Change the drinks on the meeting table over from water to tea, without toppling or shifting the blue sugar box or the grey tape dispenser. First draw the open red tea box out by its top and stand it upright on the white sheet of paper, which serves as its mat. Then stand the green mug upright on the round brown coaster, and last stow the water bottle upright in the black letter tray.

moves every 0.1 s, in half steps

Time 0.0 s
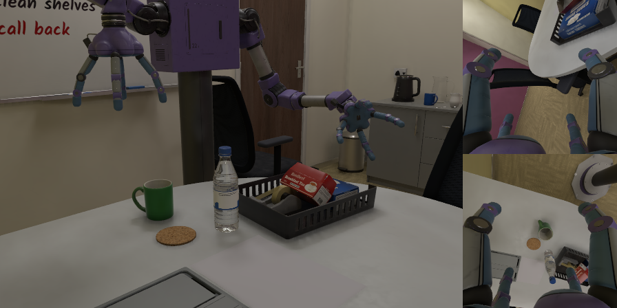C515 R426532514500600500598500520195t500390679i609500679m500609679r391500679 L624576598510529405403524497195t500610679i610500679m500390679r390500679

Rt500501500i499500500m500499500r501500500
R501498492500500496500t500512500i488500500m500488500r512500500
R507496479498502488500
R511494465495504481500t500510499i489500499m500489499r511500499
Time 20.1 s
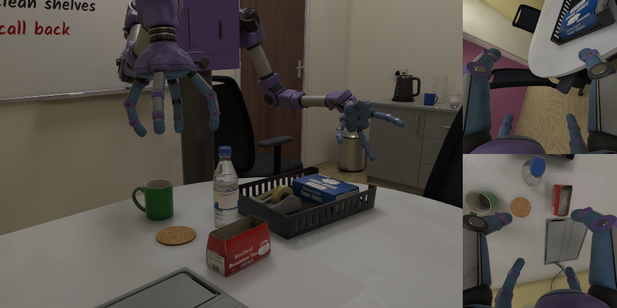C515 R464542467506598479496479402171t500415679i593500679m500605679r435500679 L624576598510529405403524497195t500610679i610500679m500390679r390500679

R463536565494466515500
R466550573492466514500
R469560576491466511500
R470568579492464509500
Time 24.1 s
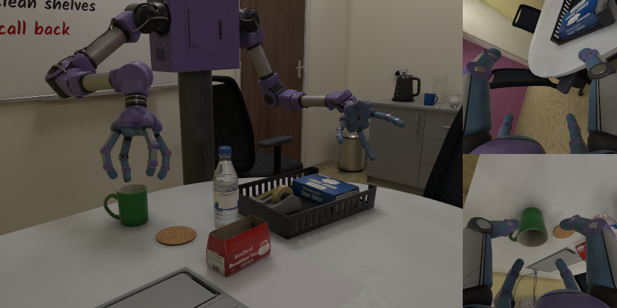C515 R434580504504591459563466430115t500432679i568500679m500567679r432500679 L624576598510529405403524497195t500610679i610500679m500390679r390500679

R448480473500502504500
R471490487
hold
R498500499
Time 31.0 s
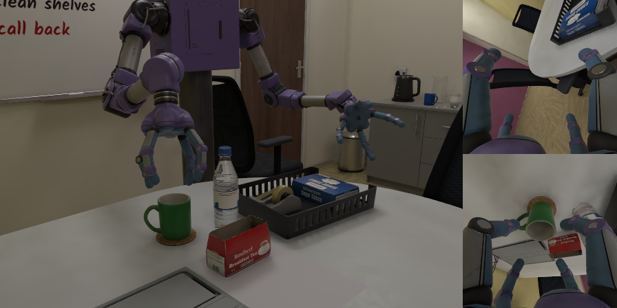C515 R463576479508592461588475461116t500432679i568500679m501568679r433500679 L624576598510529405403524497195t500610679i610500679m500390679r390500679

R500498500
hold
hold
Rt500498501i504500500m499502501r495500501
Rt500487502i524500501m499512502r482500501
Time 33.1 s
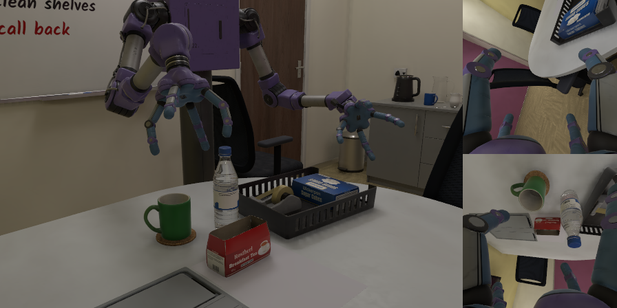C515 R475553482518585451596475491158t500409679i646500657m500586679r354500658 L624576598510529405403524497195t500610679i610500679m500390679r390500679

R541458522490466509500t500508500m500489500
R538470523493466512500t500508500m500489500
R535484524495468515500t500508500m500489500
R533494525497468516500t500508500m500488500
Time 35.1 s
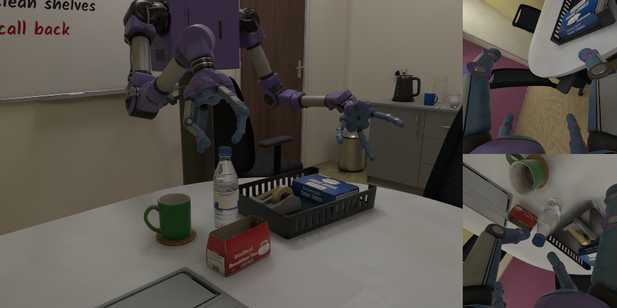C515 R493557492522588458589500546059t500459678i645500658m500538678r354500658 L624576598510529405403524497195t500610679i610500679m500390679r390500679

R508542486
R507538488
R505532489
R502516494
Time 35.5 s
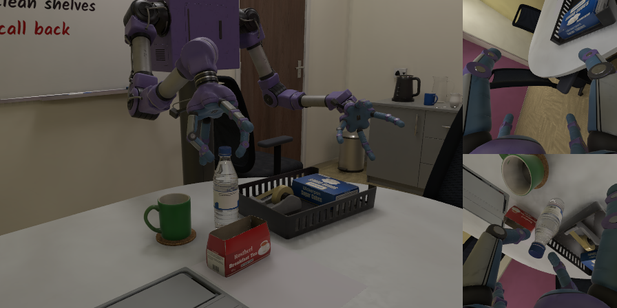C515 R494564489522588458589500546060t500460679i646500657m500540679r354500657 L624576598510529405403524497195t500610679i610500679m500390679r390500679

R501506498
hold
R500500500
Rt500501500m500499500
Rt500505500m500495500
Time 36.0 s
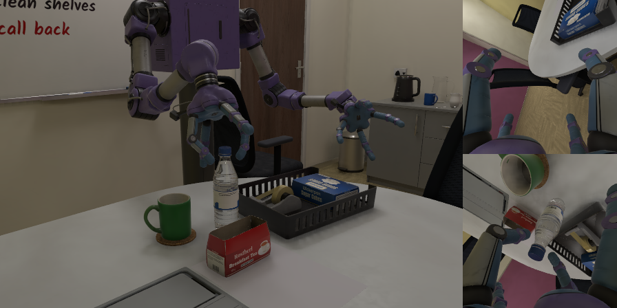C515 R494565489522588457589500546060t500460679i646500657m500540679r354500657 L624576598510529405403524497195t500610679i610500679m500390679r390500679

hold
Rt500505500m500495500
Rt500505500m500495500
Rm500495500
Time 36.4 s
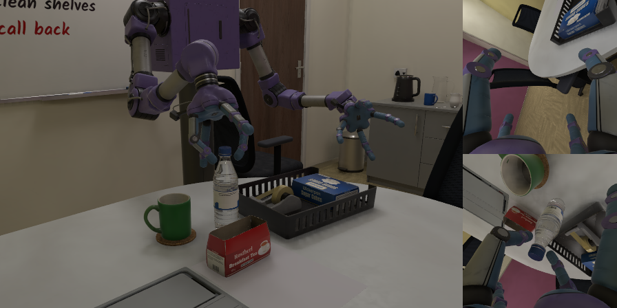C515 R494565489523588457589500546046t500467679i646500657m500533679r354500657 L624576598510529405403524497195t500610679i610500679m500390679r390500679

Rt500505500m500494500
Rt500505500m500494500
Rt500505500m500494500
Rt500505500m500494500
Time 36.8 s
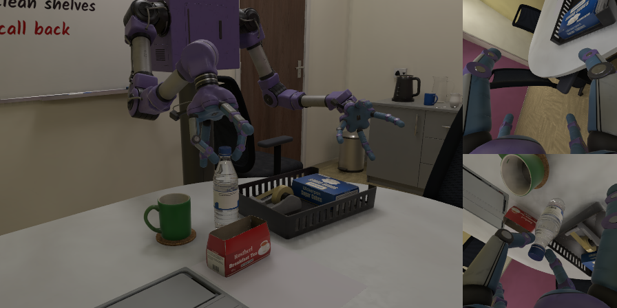C515 R494565489523588457589500546033t500473679i646500657m500526679r354500657 L624576598510529405403524497195t500610679i610500679m500390679r390500679

Rt500505500m500494499
Rt500505500m500494499
Rt500505500m500494500
Rt500500499
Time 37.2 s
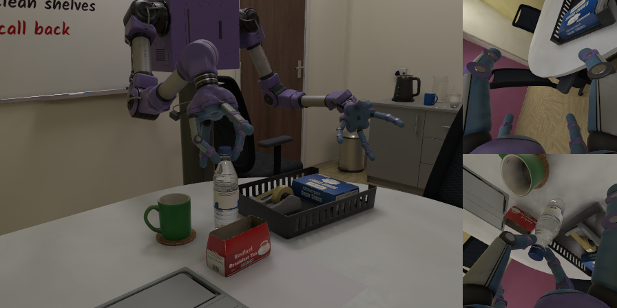C515 R494565489522588457589500546024t500478679i646500657m500521679r354500657 L624576598510529405403524497195t500610679i610500679m500390679r390500679

Rt500505497i499500501m500493496
Rt500515492i494500505m500480487r504500503
Rt500524486i492500506m500470478r508500507
R500488500t500524485i492500506m500468477
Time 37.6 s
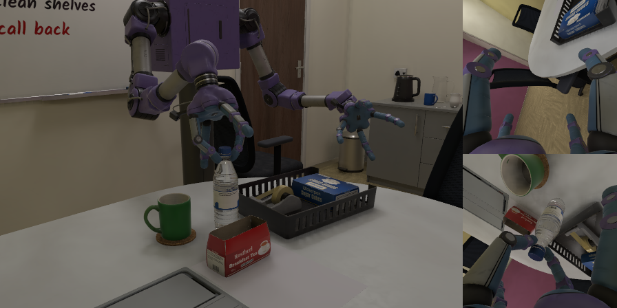C515 R494565489522588457589500546020t500480678i640500662m500519678r358500662 L624576598510529405403524497195t500610679i610500679m500390679r390500679

R500472500i492500506m500467477r508500506
R500450500i492500506r508500506
R500432500t500523486i492500505m498468478r508500506
R500422500i492500505r508500505
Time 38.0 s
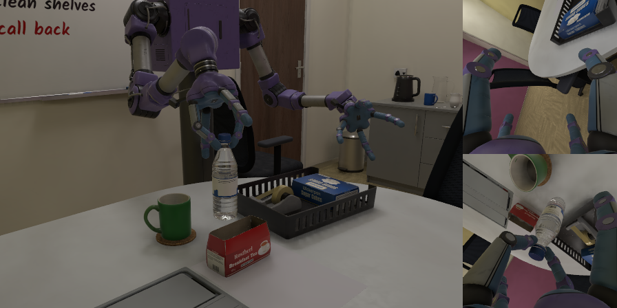C515 R494555489523588457589500546019t500480678i630500669m501519678r367500669 L624576598510529405403524497195t500610679i610500679m500390679r390500679

R500420500i492500505r507500505
R500428500i492500504r503500502
R502442501i492500504r504500502
R502462501i492500504r499500499
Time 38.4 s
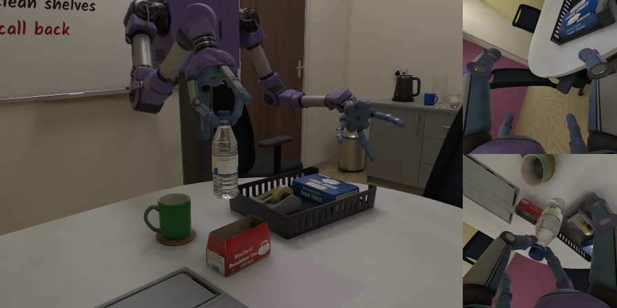C515 R494542489523588457589500546019t500480678i621500674m501519678r376500674 L624576598510529405403524497195t500610679i610500679m500390679r390500679

hold
Ri496500503
hold
R499496502
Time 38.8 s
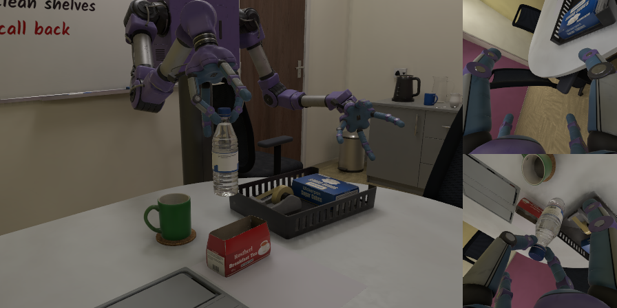C515 R495541489522588457589500546019t500480678i617500677m501519678r376500674 L624576598510529405403524497195t500610679i610500679m500390679r390500679

hold
R507494503
R520490504499498502500
R534486508499496502500
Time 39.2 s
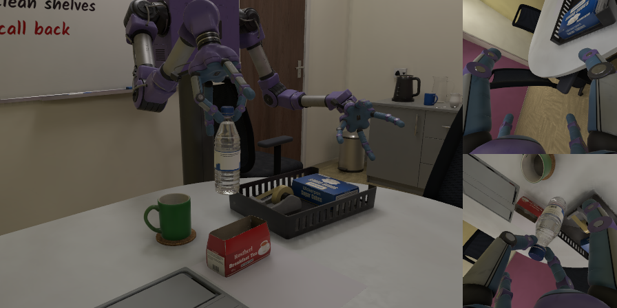C515 R497540489522588457588500547019t500480678i616500677m501519678r376500674 L624576598510529405403524497195t500610679i610500679m500390679r390500679

R545484511500494500500
R562484514500492500500i499500500m497468477
R576482516498490499500
R585482520498488499500
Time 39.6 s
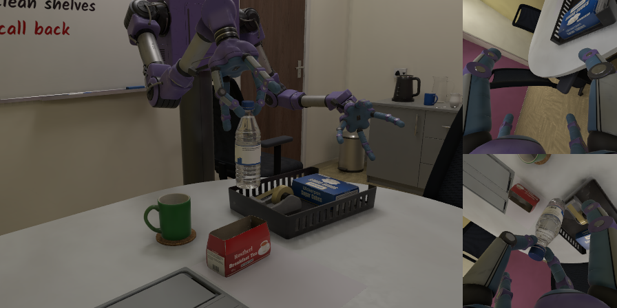C515 R511537492525588459585500553019t500480678i615500677m500519678r376500674 L624576598510529405403524497195t500610679i610500679m500390679r390500679

R587486520498488499500
R590494519500488500500
R590500519500488500500
R590504519498488499500
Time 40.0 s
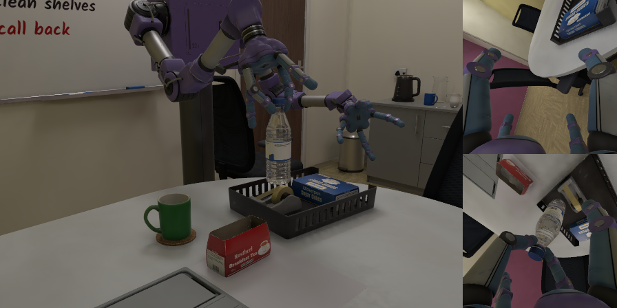C515 R528536496528588461581500559019t500480678i615500677m500519678r376500674 L624576598510529405403524497195t500610679i610500679m500390679r390500679

R587510520498490499500
R581514520498490499500
R572516516498490499500
R558514512498492499500
